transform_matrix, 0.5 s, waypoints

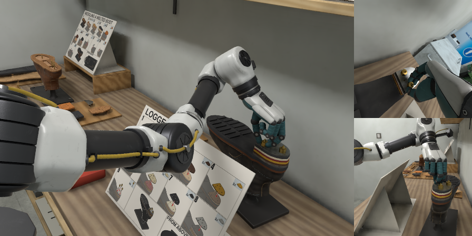R 491 -596 237, 0 0 -100, -39 -92 0, 11, tips 16 33 124, 23 60 125, 6 59 124, -10 40 64, -21 40 58. Base. Camera -267 -396 658, 90 4 -44, 7 -100 4
matrix: 0.921 -0.389 -0.002 0.491 -0.389 -0.921 0.001 -0.596 -0.003 0.000 -1.000 0.237; gripper: 0.011; thumb: 0.016 0.033 0.124; index: 0.023 0.060 0.125; middle: 0.006 0.059 0.124; ring: -0.010 0.040 0.064; little: -0.021 0.040 0.058
base: 0.000 0.000 0.000

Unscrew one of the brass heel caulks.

matrix: 0.827 0.563 0.003 0.489 0.563 -0.827 0.002 -0.598 0.003 0.000 -1.000 0.237; gripper: 0.000; thumb: 0.016 0.045 0.121; index: 0.023 0.054 0.124; middle: 0.006 0.057 0.123; ring: -0.010 0.040 0.058; little: -0.021 0.041 0.054
